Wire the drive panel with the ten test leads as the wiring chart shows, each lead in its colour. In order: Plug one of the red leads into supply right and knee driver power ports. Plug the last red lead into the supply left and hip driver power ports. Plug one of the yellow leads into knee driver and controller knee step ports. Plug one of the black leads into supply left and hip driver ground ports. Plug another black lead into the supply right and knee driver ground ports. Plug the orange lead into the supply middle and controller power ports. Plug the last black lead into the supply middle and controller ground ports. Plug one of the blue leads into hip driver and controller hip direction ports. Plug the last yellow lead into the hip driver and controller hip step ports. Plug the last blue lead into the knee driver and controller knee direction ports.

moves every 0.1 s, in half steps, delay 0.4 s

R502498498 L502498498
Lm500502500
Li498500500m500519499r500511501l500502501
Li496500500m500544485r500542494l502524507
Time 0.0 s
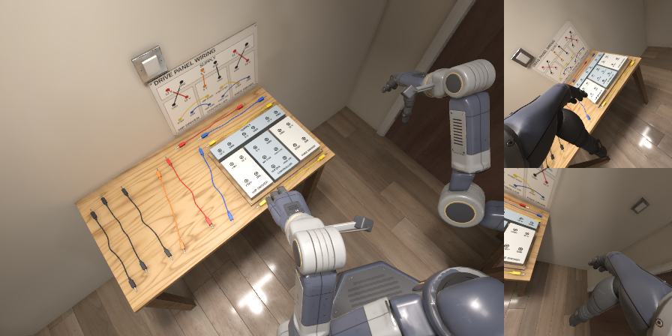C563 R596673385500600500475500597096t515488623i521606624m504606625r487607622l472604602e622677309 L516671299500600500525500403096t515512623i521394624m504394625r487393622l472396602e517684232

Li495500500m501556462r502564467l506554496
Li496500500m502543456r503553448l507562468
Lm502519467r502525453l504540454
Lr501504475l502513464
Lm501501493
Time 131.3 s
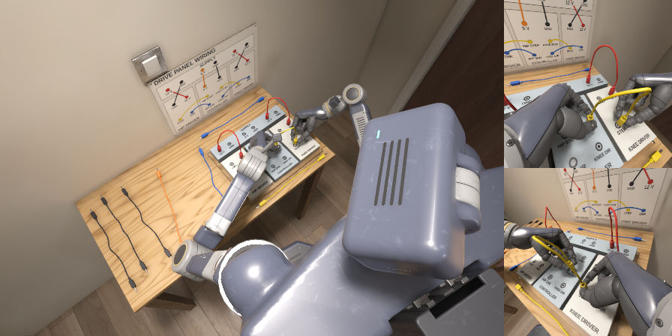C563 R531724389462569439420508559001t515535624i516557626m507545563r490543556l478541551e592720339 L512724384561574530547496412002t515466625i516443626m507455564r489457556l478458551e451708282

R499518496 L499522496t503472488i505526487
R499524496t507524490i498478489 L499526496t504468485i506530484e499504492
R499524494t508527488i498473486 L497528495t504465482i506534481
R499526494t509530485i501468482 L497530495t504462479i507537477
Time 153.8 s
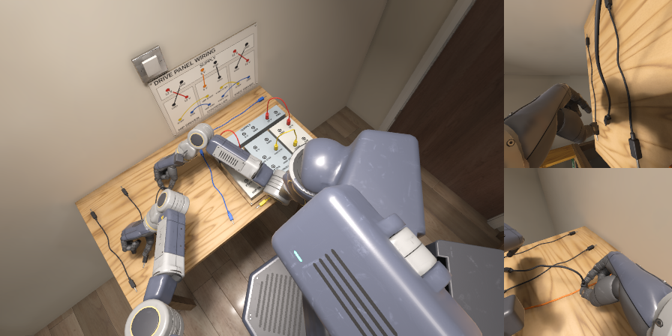C563 R417731347486582444403500524001t515536625i516559625m507545563r490543556l478542551e515719340 L404730293484576437597500476010t515471624i516435626m506456574r490460566l478461560e444670243

L507508493500494500500
L508520491500492500500
L506530491500492500500
L503532494
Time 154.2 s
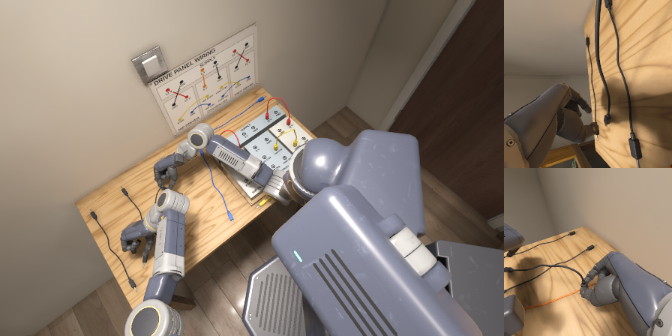C563 R417731347486582444403500524001t515536625i516559625m507545563r490543556l478542551e515719340 L404730293485576437597500476010t515471624i516435626m506456574r490460566l478461560e444670243

L503530496t500497500i500504500
L502522498t500496500i500505500
L500514498i500506500
Lt499497500i500506500
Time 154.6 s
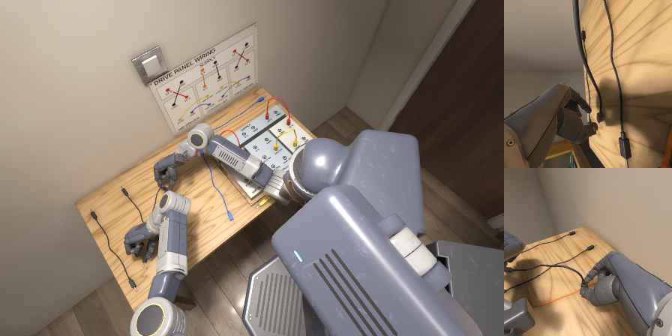C563 R417731347486582444403500524001t515536625i516559625m507545563r490543556l478542551e515719340 L405734292488576436598500481010t515471624i516435626m506456574r490460566l478461560e446672244

L502502498t500497500i501506500
Lt500497500i501506500
Lt501499500i501504499
Lt501493498i502509497m500500498r500500498l501500499
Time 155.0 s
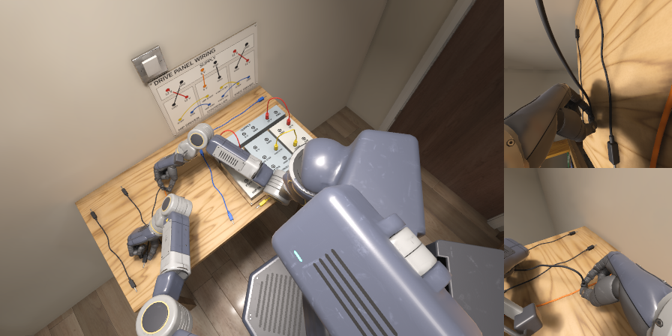C563 R417731347486582444403500524001t515536625i516559625m507545563r490543556l478542551e515719340 L405740292488576436598500481004t515468624i516440626m506456574r490460566l478461560e447675245

L502498498t501487495i502515493m500500497r500500497l501500497
R502494498 L502490498t501483494i503517493
R506486501 L506478501502500498500t501486495i502513494m500500497r500500497
R515470509 L516460513509502497500t501490497i501509497m500500497r500500497l501500498
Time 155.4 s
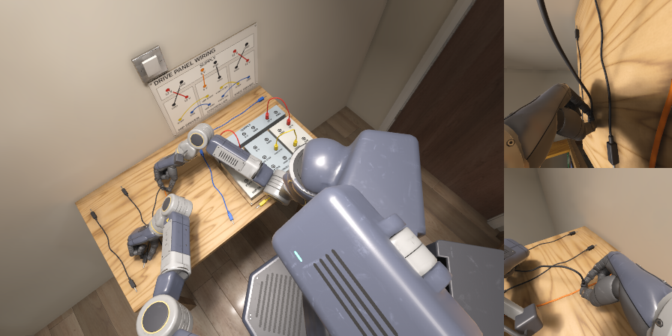C563 R417731347486582444403500524001t515536625i516559625m507545563r490543556l478542551e515719340 L405740292488576436598500481003t515467625i516443626m506456574r490460566l478461560e447675245

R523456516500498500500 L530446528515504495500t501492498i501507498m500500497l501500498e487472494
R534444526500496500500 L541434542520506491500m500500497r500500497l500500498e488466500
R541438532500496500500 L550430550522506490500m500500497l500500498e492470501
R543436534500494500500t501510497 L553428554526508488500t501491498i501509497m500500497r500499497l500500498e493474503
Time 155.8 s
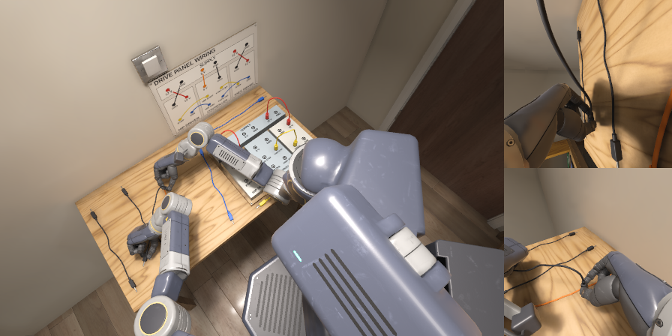C563 R418729347486582444403500524001t515536625i516559625m507545563r490543556l478542551e515719340 L406737293488577438598499481001t515466624i516444625m506456571r490460562l479461557e447674244

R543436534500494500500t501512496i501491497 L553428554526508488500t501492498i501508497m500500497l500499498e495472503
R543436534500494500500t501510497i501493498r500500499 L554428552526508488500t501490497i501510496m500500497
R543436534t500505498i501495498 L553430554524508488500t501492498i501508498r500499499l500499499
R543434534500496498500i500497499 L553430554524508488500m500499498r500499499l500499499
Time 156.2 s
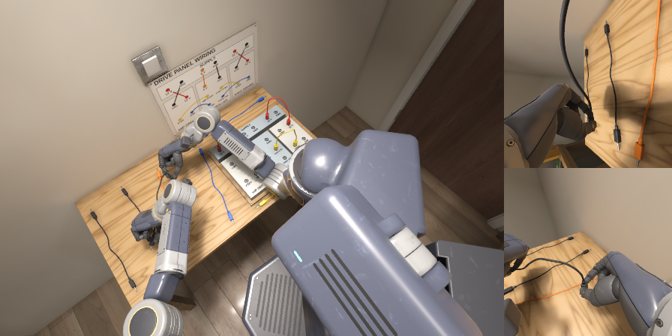C563 R426717354487582444402500522001t515536625i516559625m507545563r490543556l478542551e515717344 L415723303491587451597497476001t515466624i516444626m506456567r490460559l479461554e444668243

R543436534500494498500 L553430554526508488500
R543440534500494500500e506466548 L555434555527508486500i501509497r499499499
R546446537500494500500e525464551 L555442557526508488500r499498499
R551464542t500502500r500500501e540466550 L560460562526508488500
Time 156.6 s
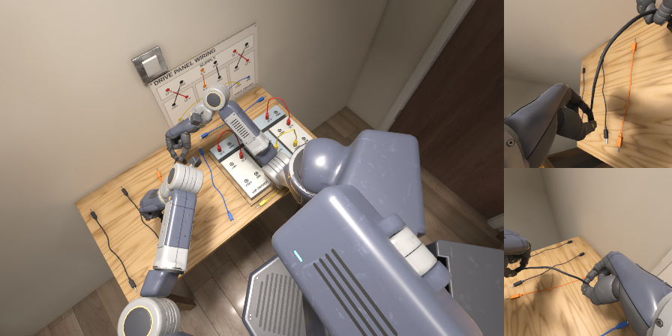C563 R435703362489582444402500519000t515543623i517554624m507545563r490543556l478542551e514713352 L427708316496595469595494469001t515466624i516444626m506456564r490459557l478459552e444663245

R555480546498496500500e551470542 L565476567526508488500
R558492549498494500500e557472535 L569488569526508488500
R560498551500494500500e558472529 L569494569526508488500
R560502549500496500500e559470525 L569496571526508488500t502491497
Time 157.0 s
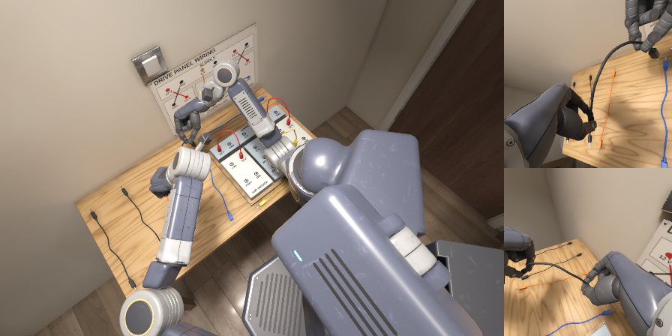C563 R444691370492582444401500515000t515543622i517554624m507545563r490543556l478542551e516705362 L439695330504599489592493461002t515466624i516444626m506455563r490458556l478459552e445659249

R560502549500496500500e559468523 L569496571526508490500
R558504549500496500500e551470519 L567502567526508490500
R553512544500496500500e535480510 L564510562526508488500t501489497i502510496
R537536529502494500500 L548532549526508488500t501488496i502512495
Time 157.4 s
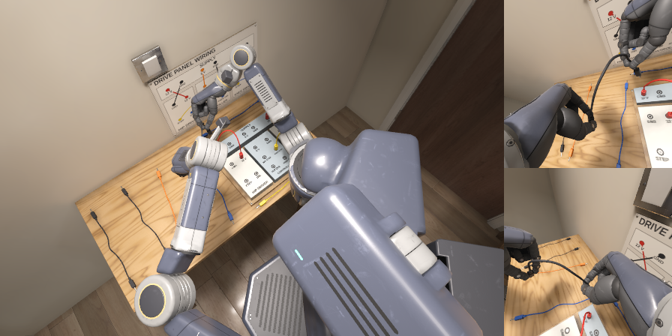C563 R457690382494582443401500511000t515543623i516554624m507545563r490543557l478542551e528699370 L454692347513599508589492454002t515466624i516444626m506455563r490457556l478459552e450660256

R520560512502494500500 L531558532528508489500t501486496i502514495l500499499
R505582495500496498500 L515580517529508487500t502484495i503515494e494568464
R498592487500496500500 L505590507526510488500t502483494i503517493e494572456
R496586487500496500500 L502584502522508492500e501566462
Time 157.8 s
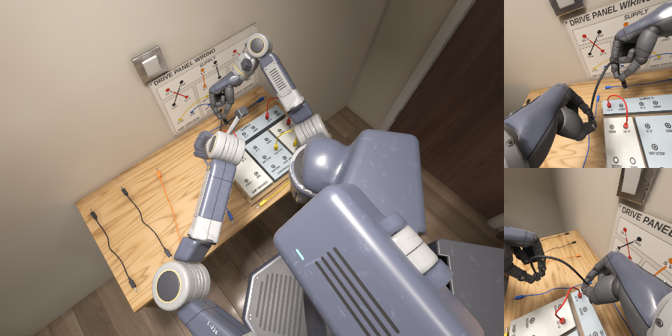C563 R468691391495581442400500508000t515543623i516554624m507545563r490543557l478542551e539694374 L467693361520595523586494448002t515466624i516444626m506455563r490457556l478459552e457664262

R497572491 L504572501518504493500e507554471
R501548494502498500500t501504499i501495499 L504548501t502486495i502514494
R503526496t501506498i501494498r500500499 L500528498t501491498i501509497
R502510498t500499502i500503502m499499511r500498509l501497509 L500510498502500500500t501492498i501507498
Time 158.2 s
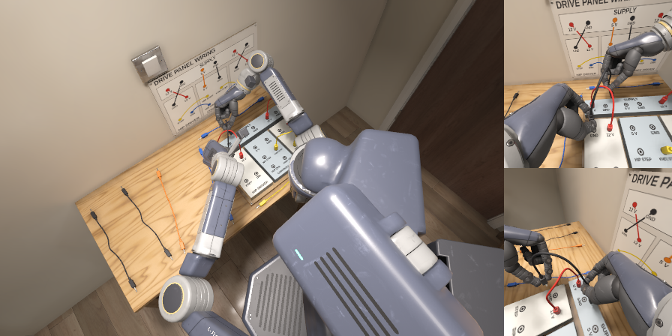C563 R470711392498581442400500504000t515543623i516554624m507545563r490543557l478542551e540700368 L472711368532585541581498441001t515466624i516444626m506455563r489457556l478458551e456678256

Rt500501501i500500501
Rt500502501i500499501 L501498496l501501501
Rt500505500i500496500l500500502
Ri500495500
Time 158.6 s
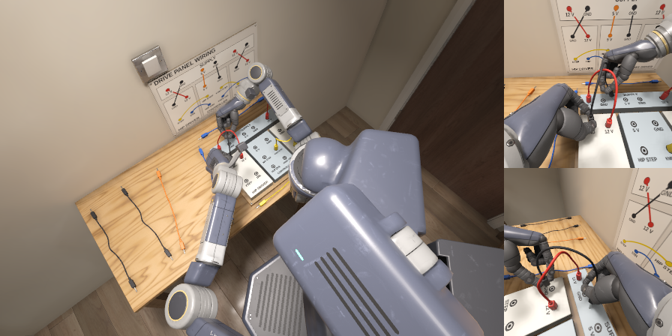C563 R470721391498582442400500503000t515543623i517554624m507545564r490543557l478542551e540704364 L472720369534582546580500440002t515466624i516444626m506455563r489457556l478458551e458686252

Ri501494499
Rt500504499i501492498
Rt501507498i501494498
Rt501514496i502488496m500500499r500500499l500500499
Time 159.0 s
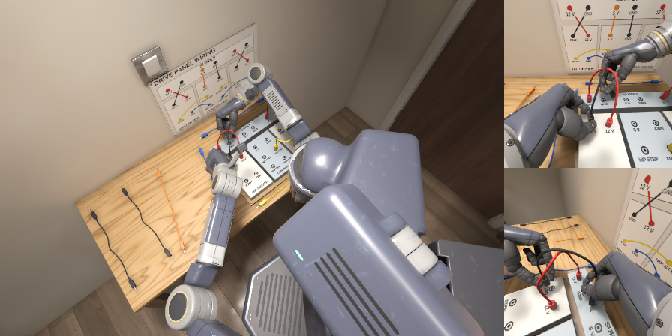C563 R470721391499582442400500503000t515543625i516556626m506543574r490541566l479539560e540704364 L472721368534582546580500440002t515466624i516443626m506455563r489457556l478459551e458686252

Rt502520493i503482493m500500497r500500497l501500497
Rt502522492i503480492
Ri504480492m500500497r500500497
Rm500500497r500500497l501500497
